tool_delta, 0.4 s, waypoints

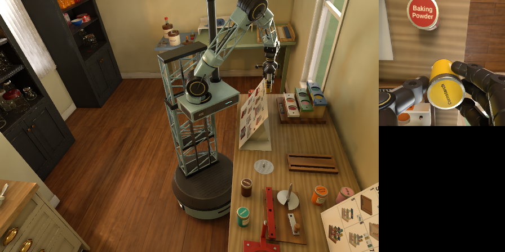R 468 945 1544, 1 100 1, 22 -1 98, 47, tips 0 -31 175, 30 23 177, 0 40 178, -30 22 177. Base. Camera 1084, -8 64 77, 99 12 0

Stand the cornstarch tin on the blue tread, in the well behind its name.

R400436437500497456485t500522492i500491497m500481496r500490497 B500500500
